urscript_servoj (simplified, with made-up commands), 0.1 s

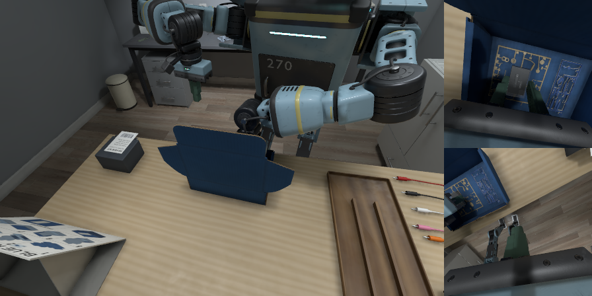R joints 130 56 -101 125 105 -89 68, 378 -239 232, 0 0 -100, 0 -100 0, 0. L joints 108 6 -108 91 80 -73 99, 460 -22 50, 15 4 -99, 21 -98 0, 34. Torso joints 472. Base. Camera 877 153 602, -61 -38 -70, -48 88 -7
right: servoj([2.2733, 0.9803, -1.7660, 2.1860, 1.8246, -1.5561, 1.1842])
right: rq_move(255)
left: servoj([1.8770, 0.1047, -1.8884, 1.5822, 1.4041, -1.2785, 1.7341])
left: rq_move(175)
set_torso([0.472])
set_base([0.000, 0.000, 0.0000])

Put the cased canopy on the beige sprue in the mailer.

right: servoj([2.2691, 0.9796, -1.7689, 2.1846, 1.8221, -1.5534, 1.1828])
right: rq_move(254)
left: servoj([1.8428, 0.0963, -1.9128, 1.5631, 1.3744, -1.2508, 1.7379])
left: rq_move(182)
set_torso([0.473])
set_base([0.000, 0.000, -0.0001])
